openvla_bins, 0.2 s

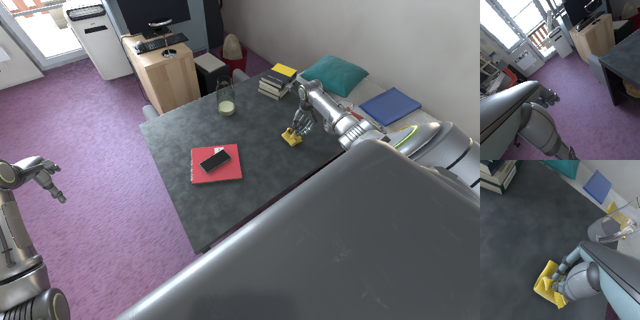R 274 -153 1043, -40 70 59, 75 -11 65, 0, tips 18 48 148, 27 66 150, 5 65 149, -15 59 145, -33 62 130. L -608 78 684, 0 57 82, 58 67 -46, 114, tips 18 13 147, 25 -124 148, 5 -124 149, -15 -125 145, -33 -123 122. Camera 1592, 0 -56 -83

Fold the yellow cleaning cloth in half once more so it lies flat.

128 128 129 128 126 128 0 128 128 128 128 128 128 128 128 128 128 128 128 128 128 128 128 128 128 128 128 128 255 128 128 128 128 128 128 128 128 128 128 128 128 128 128 128
